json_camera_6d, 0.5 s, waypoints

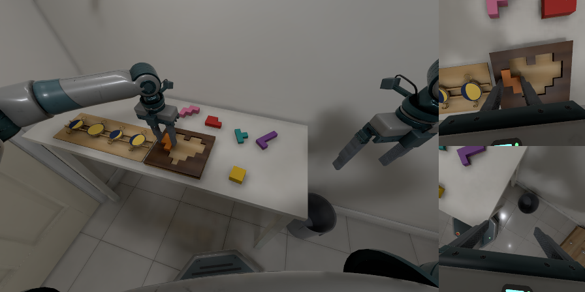R 396 45 496, 0 62 79, 100 -8 6, 128. L -200 -21 688, 0 61 79, 96 22 -17, 46. Camera 568, 0 -61 -79
{"right": {"position": [0.396, 0.045, 0.496], "rotation": [-0.098, -0.783, 0.614, 0.995, -0.077, 0.062], "gripper": 0.128}, "left": {"position": [-0.200, -0.021, 0.688], "rotation": [0.275, -0.760, 0.589, 0.961, 0.218, -0.168], "gripper": 0.046}}

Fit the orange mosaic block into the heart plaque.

{"right": {"position": [0.397, 0.045, 0.497], "rotation": [-0.098, -0.784, 0.613, 0.995, -0.077, 0.061], "gripper": 0.128}, "left": {"position": [-0.200, -0.018, 0.691], "rotation": [0.286, -0.755, 0.591, 0.958, 0.223, -0.180], "gripper": 0.061}}
